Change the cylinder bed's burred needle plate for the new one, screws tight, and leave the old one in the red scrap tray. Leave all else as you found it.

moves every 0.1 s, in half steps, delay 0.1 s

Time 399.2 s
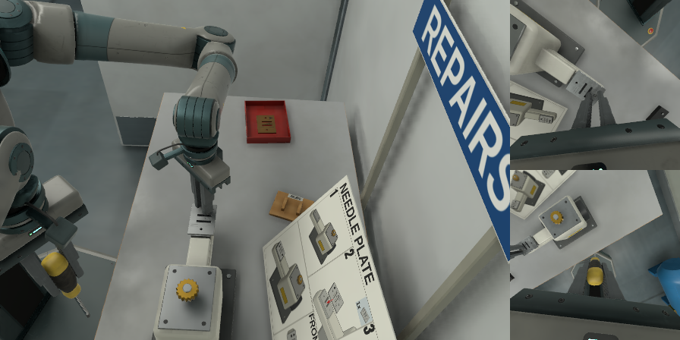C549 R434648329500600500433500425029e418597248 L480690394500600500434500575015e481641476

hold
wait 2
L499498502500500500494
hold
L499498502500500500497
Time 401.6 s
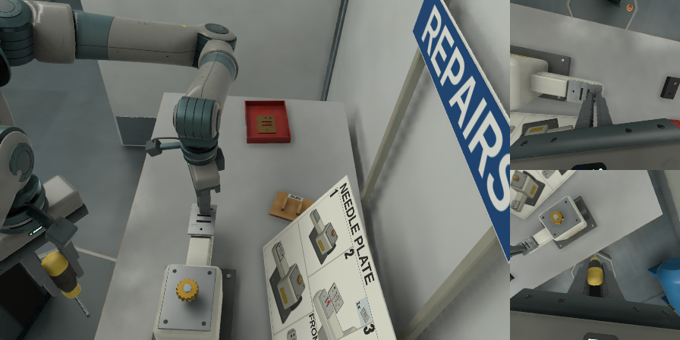C549 R434648329500600500433500425029e418597248 L480690394500600501474499597008e481639476

L497498501500538500500
L499498502500538500500
L499498502500538500500
L499498502500540500500
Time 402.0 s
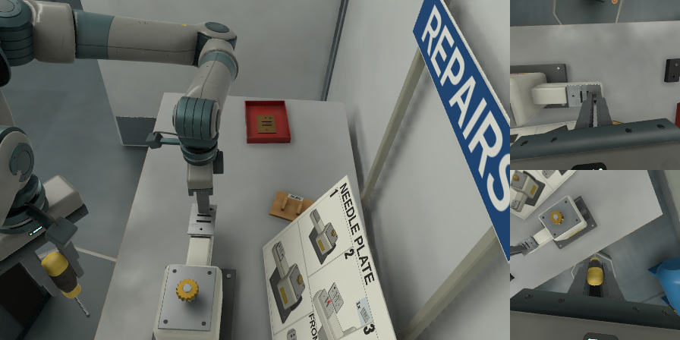C549 R434648329500600500433500425029e418597248 L480690394500600501497499600008e482639476

L497498501500540500500
L497498501500538500500
L497498501500538500500
L497498501500532500500
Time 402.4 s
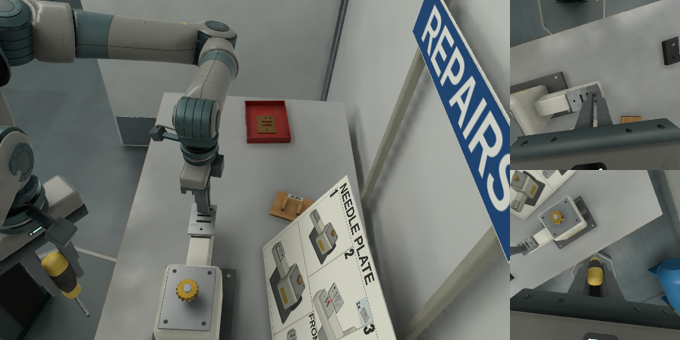C549 R434648329500600500433500425029e418597248 L480690394500600501520499598008e482638476

L497498501500520500500
hold
hold
hold
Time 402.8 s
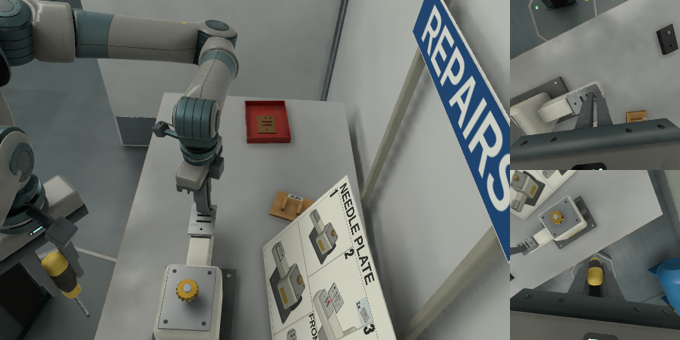C549 R434648329500600500433500425029e418597248 L480690394500600501532499595008e482637476

L499498502500504500500
L497498501500530500500
L497498501499560502500
L497498501499584502500
L497498501499594502500
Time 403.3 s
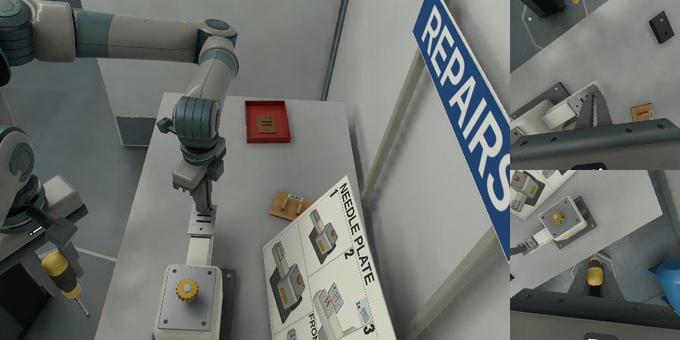C549 R434648329500600500433500425029e418597248 L480690394500600501551500586008e482637477

L497498501500596500500
L497498501498594499500
L497498501498568499500
hold
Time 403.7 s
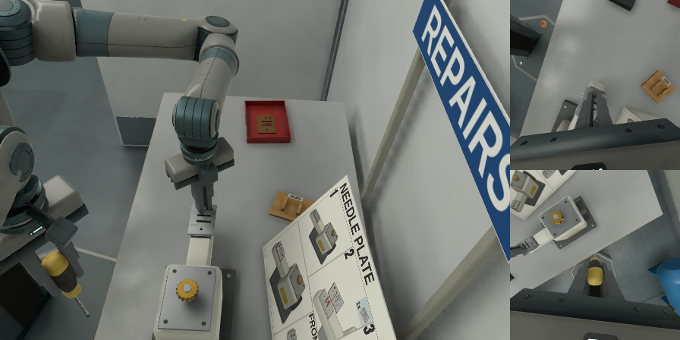C549 R434648329500600500433500425029e418597248 L480690394500600500589500546008e482635477

hold
L497498501502504501500
hold
hold
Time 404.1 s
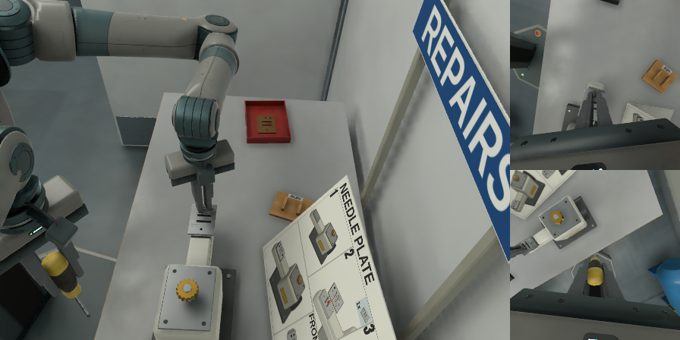C549 R434648329500600500433500425029e418597248 L480690394500600500593500537008e482635477

hold
L497498501500500500507
hold
hold
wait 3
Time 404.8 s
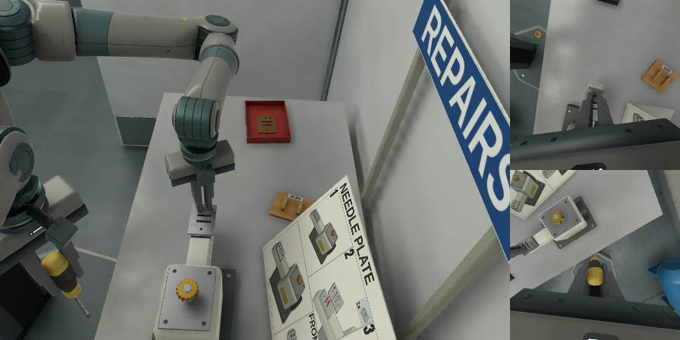C549 R434648329500600500433500425029e418597248 L480690394500600501593500536015e482635477

hold
hold
L500498500500482500500
L500498500500442500500
L500498500501404498500
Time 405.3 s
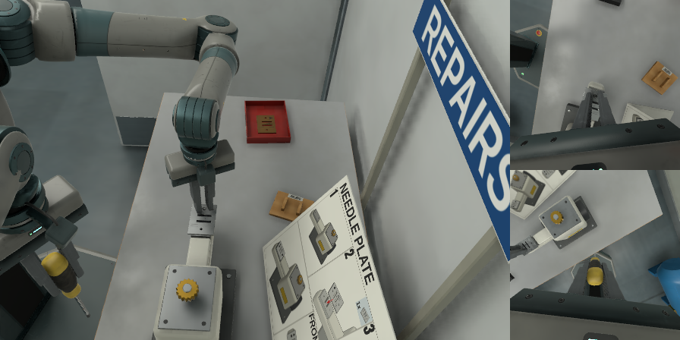C549 R434648329500600500433500425029e418597248 L480690394500600501591500542015e482635477

L497498501501384498500
L497498501501378498500
L497498501500376500500
L498500499500374500500
